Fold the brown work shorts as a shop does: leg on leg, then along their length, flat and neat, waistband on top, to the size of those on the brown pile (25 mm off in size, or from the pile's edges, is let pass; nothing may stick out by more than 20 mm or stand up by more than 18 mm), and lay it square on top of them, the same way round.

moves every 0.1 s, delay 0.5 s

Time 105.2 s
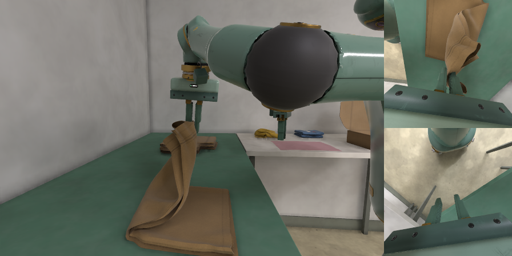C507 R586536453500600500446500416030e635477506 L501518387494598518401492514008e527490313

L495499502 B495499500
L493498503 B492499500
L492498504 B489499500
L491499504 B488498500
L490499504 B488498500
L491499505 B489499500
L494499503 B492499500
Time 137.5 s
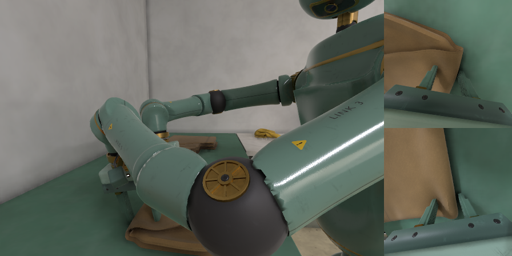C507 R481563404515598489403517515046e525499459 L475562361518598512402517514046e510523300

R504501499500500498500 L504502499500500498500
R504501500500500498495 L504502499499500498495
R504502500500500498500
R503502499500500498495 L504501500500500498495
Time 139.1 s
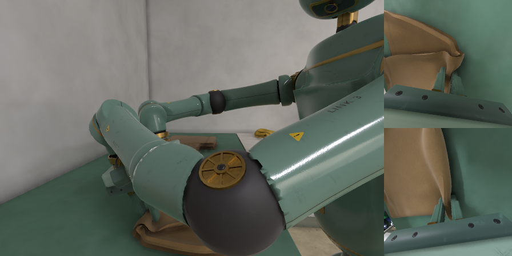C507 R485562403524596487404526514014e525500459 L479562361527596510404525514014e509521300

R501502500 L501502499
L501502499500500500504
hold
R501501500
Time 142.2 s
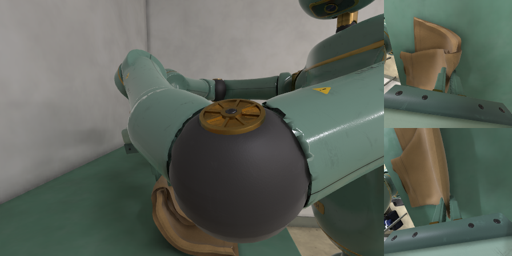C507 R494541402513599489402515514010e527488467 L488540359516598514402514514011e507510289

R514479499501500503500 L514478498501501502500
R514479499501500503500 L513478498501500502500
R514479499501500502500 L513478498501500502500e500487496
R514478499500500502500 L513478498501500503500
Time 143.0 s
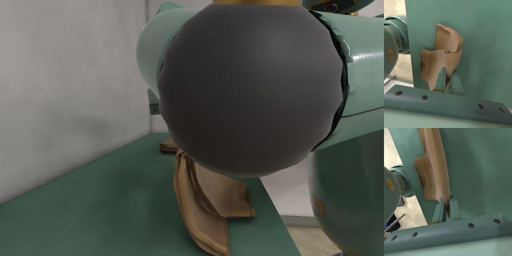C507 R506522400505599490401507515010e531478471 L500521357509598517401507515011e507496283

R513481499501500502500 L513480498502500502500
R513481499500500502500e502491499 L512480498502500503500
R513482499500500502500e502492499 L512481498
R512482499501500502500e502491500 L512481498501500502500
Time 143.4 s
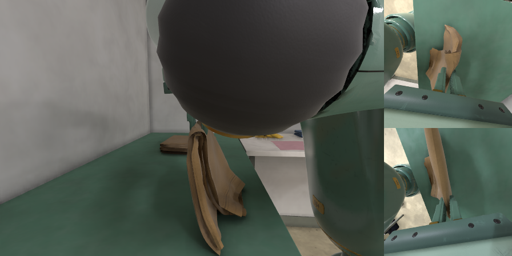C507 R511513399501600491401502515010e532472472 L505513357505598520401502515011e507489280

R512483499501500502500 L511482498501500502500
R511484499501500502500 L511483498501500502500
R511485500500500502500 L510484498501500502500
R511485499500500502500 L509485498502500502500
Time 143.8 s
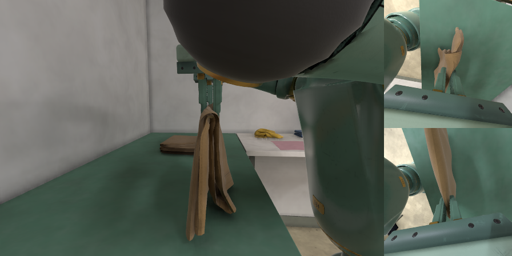C507 R516505399497600491401499515010e533468472 L510505356502598522401498515011e508483279

R510486499 L509486498e502492499
R509487500501500501500 L509487498501501501500e502492499
R508488500501500502500 L508488499501501502500e502491501
R508490500 L507488499
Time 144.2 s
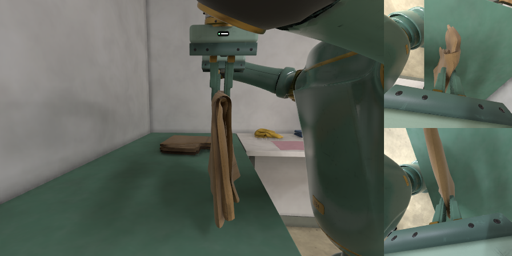C507 R520499398494600492401496515010e534465471 L514499355499597523401496514011e509478278

R507491500 L506490498500500501500
R504494500500500500500 L504493499
hold
hold
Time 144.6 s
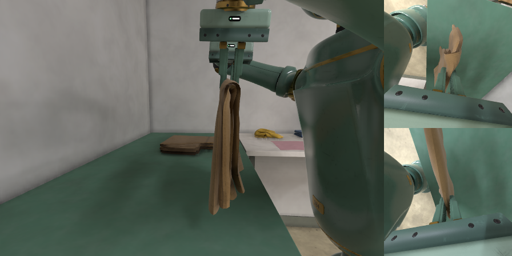C507 R525493397491599492401492515010e535460470 L518493355497597526401493515011e510473277

L500499499
hold
hold
hold
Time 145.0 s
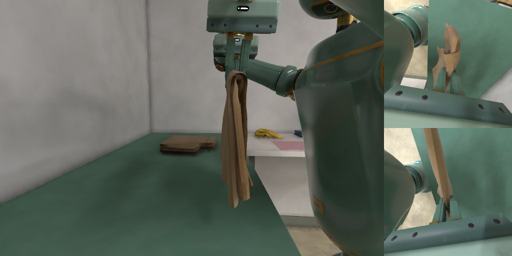C507 R526490397491599492401492515010e536458470 L520490354496597526401492515011e510471277

hold
hold
hold
hold
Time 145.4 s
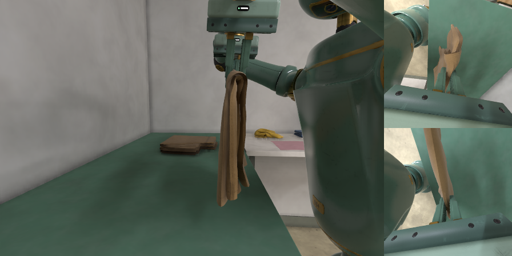C507 R526490397491599492401492515010e536458470 L520490354496597526401492515011e510471277

hold
hold
hold
hold
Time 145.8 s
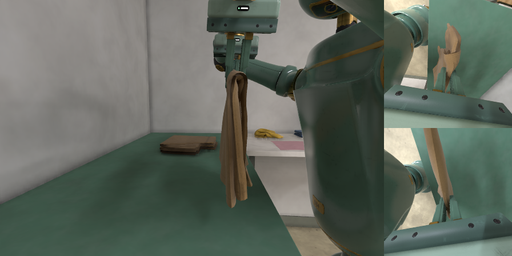C507 R526490397491599492401492515010e536458469 L520490354496597526401492515011e510471277

hold
hold
hold
hold
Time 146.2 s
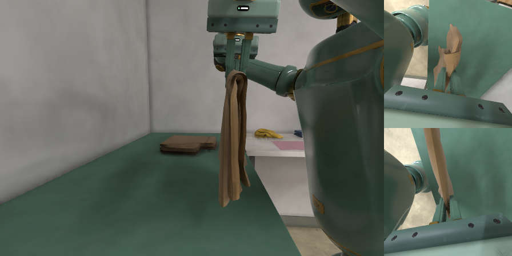C507 R526490397491599492401492515010e536458469 L520490354496597526401492515011e510471277

hold
hold
hold
hold
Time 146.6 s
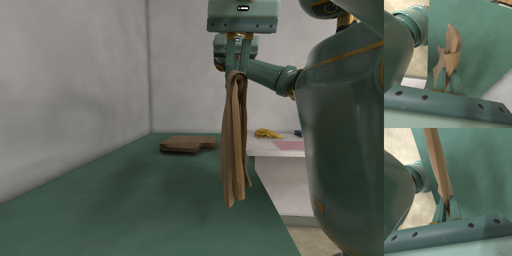C507 R526490397491599492401492515010e536458469 L520490354496597526401492515011e510471277

hold
hold
hold
hold
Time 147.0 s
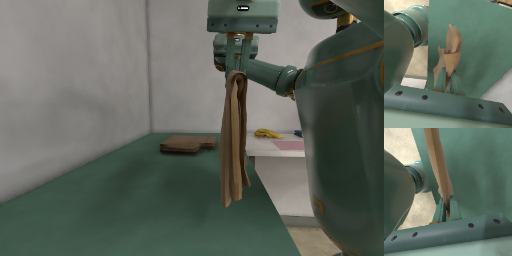C507 R526490397491599492401492515010e536458469 L520490354496597526401492515011e510471277

hold
hold
B501496498
B502488494
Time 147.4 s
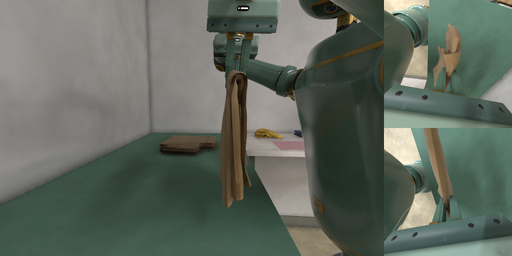C507 R526490397491599492401492515010e536458469 L520490354496597526401492515011e510471277

B503477488
B504466482
B505456477
B506447473
B507441469
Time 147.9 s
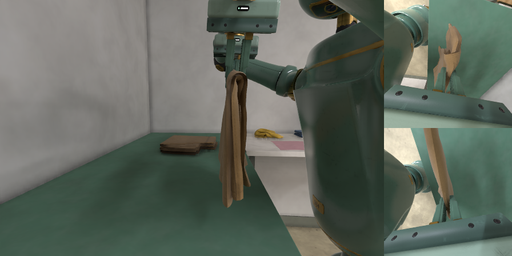C507 R526490398490599493402492515010e536458472 L520490355496596526402492515011e510471280

B507436467
B508433466
B508433465
B507436466
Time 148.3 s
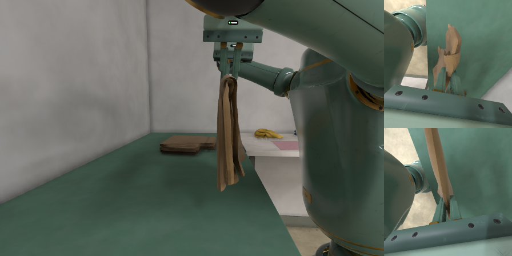C507 R529490419490599493403492521010e544458495 L520490377498596526403492521011e505471305

B507438468
B506445472
B506453475
L499499497501500500500 B505462480
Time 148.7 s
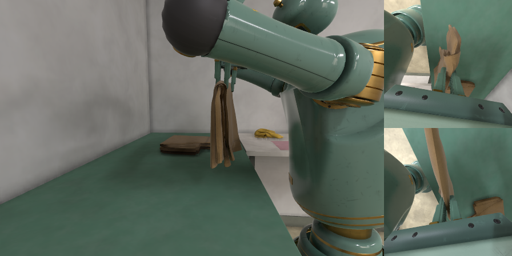C507 R536490456489599494405492530010e559458530 L523490415500597526405492531011e501471345

B504472486
B502482491
hold
hold
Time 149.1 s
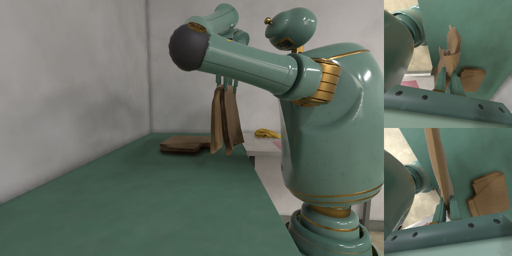C507 R546490488489599494408492539010e575458558 L529490448503597526408492539011e500471379

hold
hold
hold
hold
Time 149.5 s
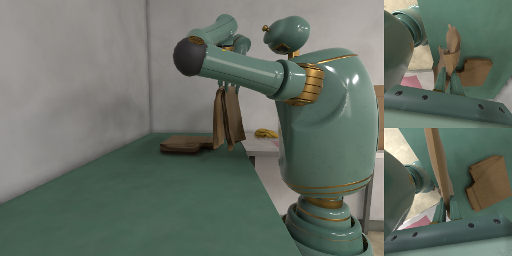C507 R551490502489599495410492543010e581458568 L533490462504596526410492543011e501471391

hold
R501500500500500500500 L501499500
R501500500 L501499500
hold
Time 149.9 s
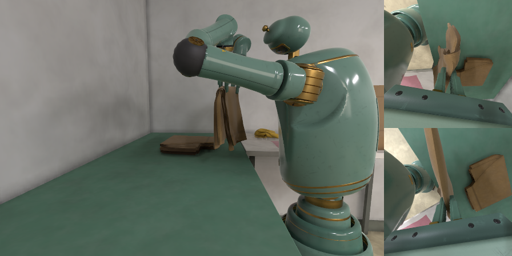C507 R551490501489599495410492542010e581458568 L533490462504596526410492543011e501471391

hold
R500499500
hold
L500499500
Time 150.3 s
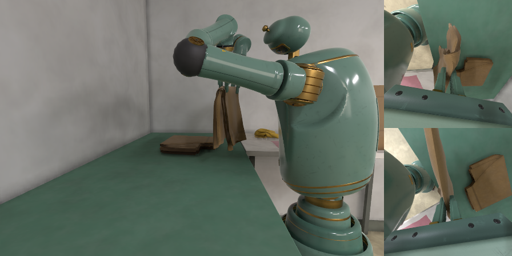C507 R551491501488599495410492542010e580458568 L533490462504596526410492543011e501471391

hold
hold
hold
hold
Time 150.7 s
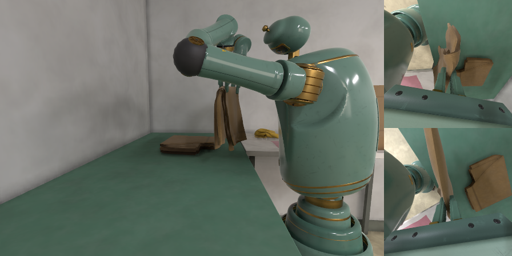C507 R551490501488599495410492542010e580458568 L533490462504596526410492543011e501471390

hold
hold
hold
hold
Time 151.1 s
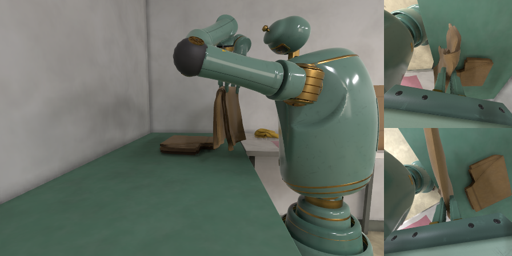C507 R551490501488599495410492542010e580458568 L533491462504596526410492543011e501471391

hold
hold
hold
hold
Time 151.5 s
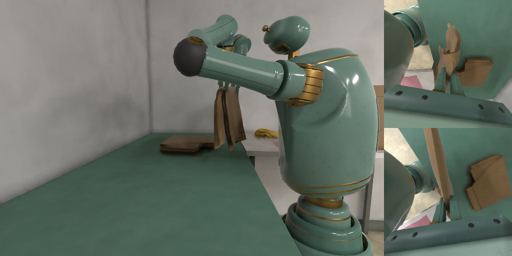C507 R551490501488599495410492542010e580458568 L533491462504596526410492543011e501471391

hold
hold
hold
hold
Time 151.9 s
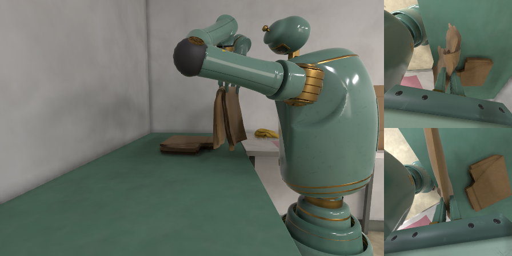C507 R551490501488599495410492542010e580458568 L533491462504596526410492543011e501471391

hold
B501499500
B505498500
B510497500
B515497500
B518496500
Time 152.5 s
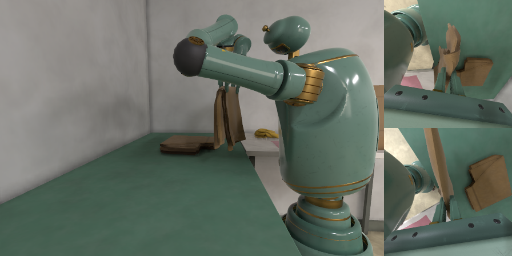C507 R551490501488599495410492542010e580458568 L533491462504596526410492543011e501471391

B520495500
B520494500
B520495500
B518495500
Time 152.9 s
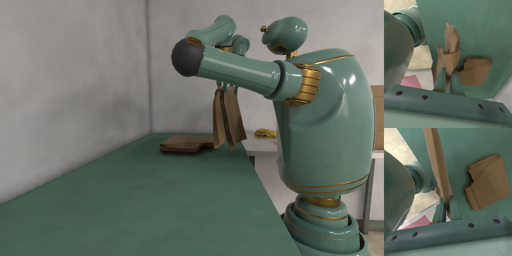C507 R548490503488599495410491542010e577458570 L530490464504596526410492543011e498471393

B514496500
B510498500
hold
hold
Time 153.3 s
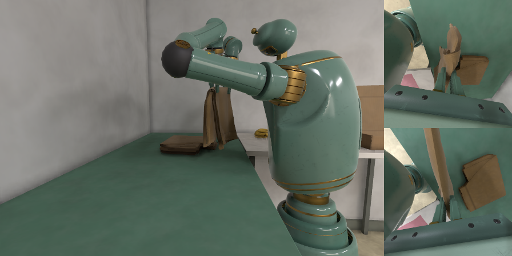C507 R541490509488599495410492542010e571458576 L523491470504596526410492543011e491471399

hold
hold
hold
hold
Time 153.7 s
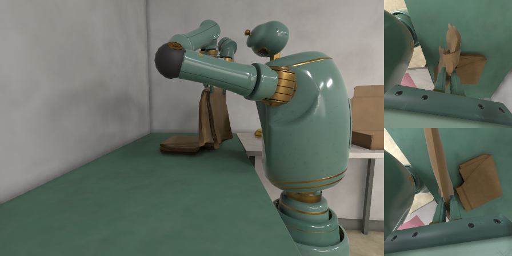C507 R537490512488599495410492542010e567458578 L519491473504596526410492543011e488471401

hold
L501499500
hold
hold
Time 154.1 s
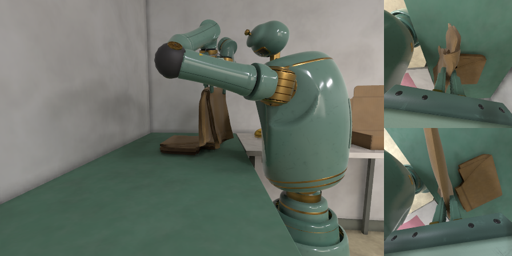C507 R537490512488599495410492542010e567458579 L519491473504596526410492543011e488471402

hold
hold
hold
hold
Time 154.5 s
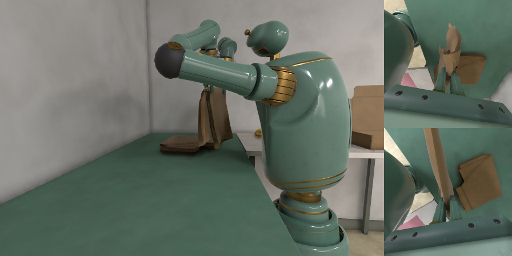C507 R537490512488599495410492542010e567458579 L520491473504596526410492543011e488471402

hold
hold
hold
hold
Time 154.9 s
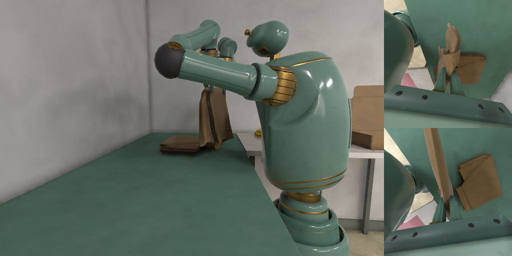C507 R537490512488599495410492542010e567458579 L520491473504596526410492543011e488471402

hold
hold
hold
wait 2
R502500503500499500500 L503500503
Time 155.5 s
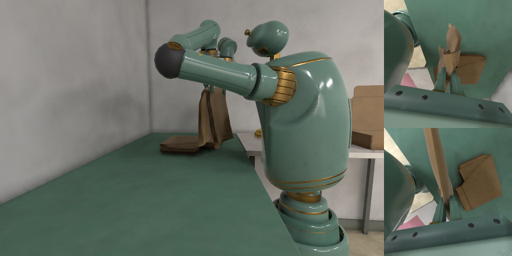C507 R537490512488599495410492542010e567458579 L520491473504596526410492543011e488471402

R504500507 L506500506501499500500
R506501510501499500500 L507500509501498500500
R506501510501498500500 L507500510
R506501511501498500500 L508500510501498501500
R506501512501498500500 L509500511501498501500
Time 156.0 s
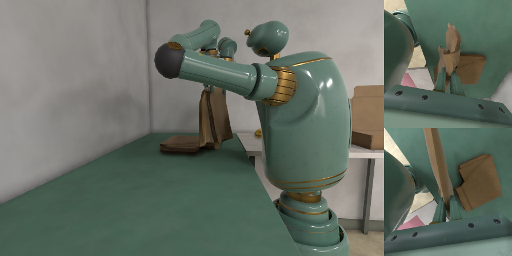C507 R538490512488599495410491542010e568458579 L520491473504596526410492543011e488471402

R507501513 L509501512501498500500
R506501513501498500500 L509501513501498500500
R506501514502498500500 L509501513502498500500
R507502515502498500500 L510501514502498500500
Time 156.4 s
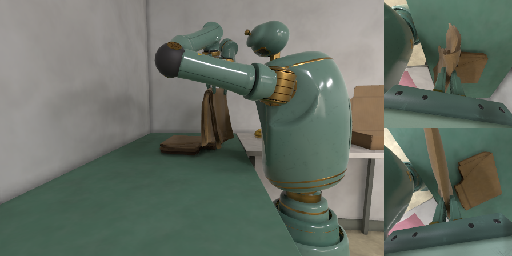C507 R540491516488599496409491540010e571459582 L523491477503596527409491540011e487470407

R507502516501498501500 L510502515501497500500e500499519
R507502517501497501500 L510502516501497501500e500500521
R506502517502497500500 L510503517502498501500e501499519
R506503517502497500500 L510503517502498500500e502498518
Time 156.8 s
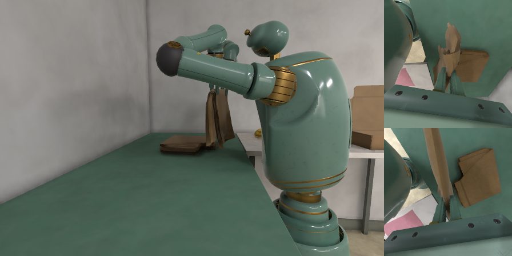C507 R542492522488599497408490537010e577460586 L527492482501596529408490537011e487468413

R506503518502498500500 L510502517502497500500e503498520
R506503519502498500500 L510503519502497501500
R505503520501497500500 L509503520502497501500
R505504520501497500500 L509503520502497500500
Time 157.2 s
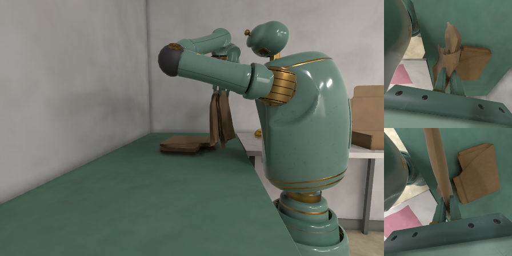C507 R545493529488599498406489533010e584462591 L531494489499595530406489533011e488468421

R505504522502497500500 L510504521502497500500
R505504524502497501500 L510504523502497500500
R505504525502498501500 L510505525502497500500e506503524
R505505524502498500500 L510505525502497501500e507504525
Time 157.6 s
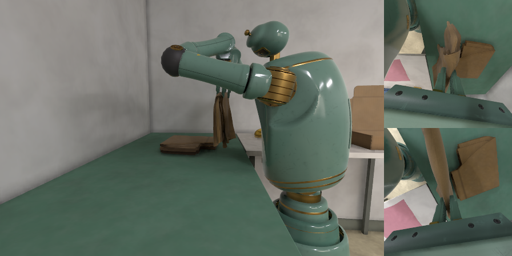C507 R548495538487599499405488529010e592464595 L535495497498595532405488529011e489466429

R504506522502497500500 L509506522502498501500
R503506520502497501500 L507506520502498500500
R500506517502498501500 L504507517502498500500
R497507513 L500507513501498500500
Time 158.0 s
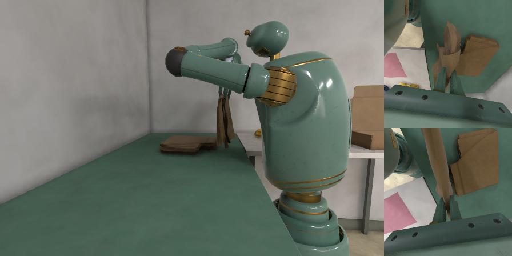C507 R550497548487599501404487525010e602467598 L539498506496594534404487524011e492466439

R491508511501499500500 L491508511
R484509509 L484509511
R479509508 L479509509e495520499
R478508507500500500500 L478508507501500500500
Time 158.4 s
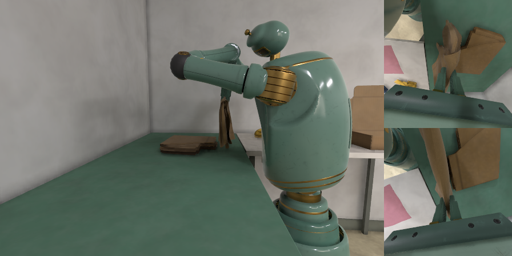C507 R551500557486599502403486521010e610470600 L542501515495593535403486521011e495468447

R479507505500500499500 L479507505501500499500
R481505503500500498500 L481506504500500498500
R482505503500500498500 L481505503500500498500
R481505503500500498500 L481505503500500498500
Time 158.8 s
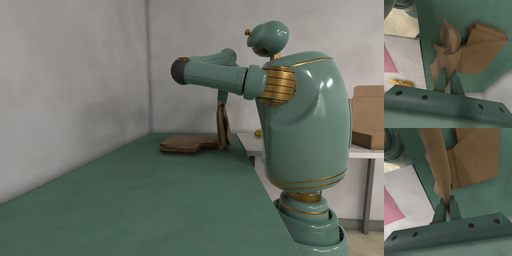C507 R545505561487599503403486520010e608472600 L537505519495593535403487520011e494474448

R482505503500500498500 L482505503500500497500
R482504502499500498500 L483505503500500497500
R483505502499500498500 L484505502500500498500
R484505502500500498500 L484505502500500499500
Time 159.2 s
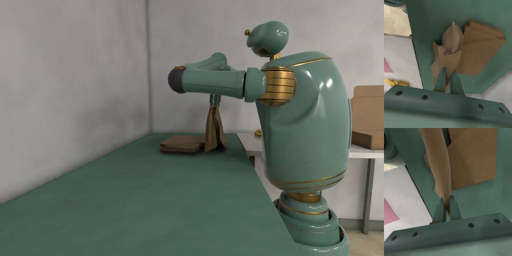C507 R536508564490599502403489520010e601472599 L528508522497593535403489520011e492481445

R485505502500500498500 L484505502500499498500
R485505502 L485505502e500511499
R486505503500500499500 L486506502500500499500
R487505502500500499500 L488505503500500499500
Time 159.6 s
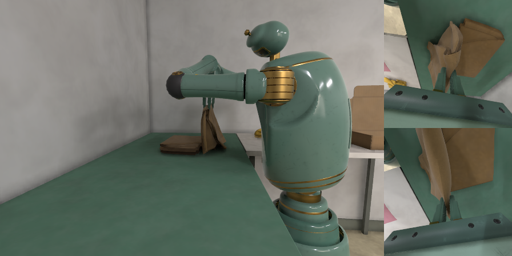C507 R528510565494600501402493520010e594472597 L520511523501594535402494520011e491485443

R488505502500500499500 L488505502500500498500
R488505502500500499500 L488505502
R489504502500500499500 L489504501500500499500
R490504501500500499500 L490504501
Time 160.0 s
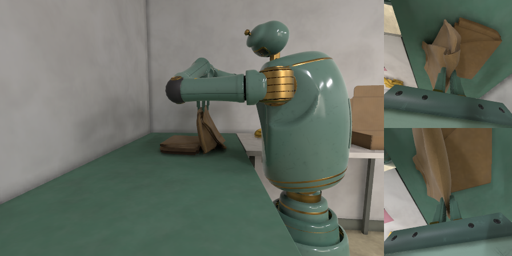C507 R522513566496600501402496520010e588472596 L513513525503594534402496520011e490490442

R491504501 L491504501500500499500
R492503501500500499500 L493503501
R496501501 L496501501
L499500500500500500500
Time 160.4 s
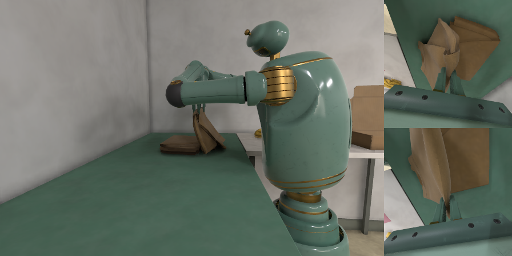C507 R516516568499600500402499520010e583472594 L508516526506594534402499520011e490493442

R501499499
hold
hold
hold
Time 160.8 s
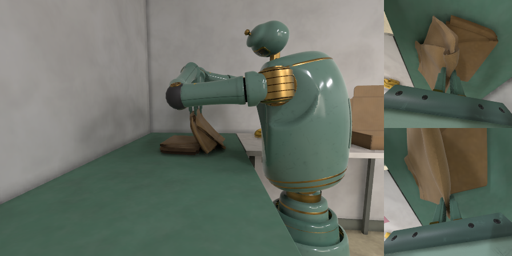C507 R513517568500600500402500520010e580472592 L505517526507594534402500520011e490494442

hold
R497501500 L498501500499500500500
R494504501499500500500 L494503501
R492506501499500499500 L492505501499500499500
R492505501499500499500 L491506501498500499500
R491506501 L491506501498500500500
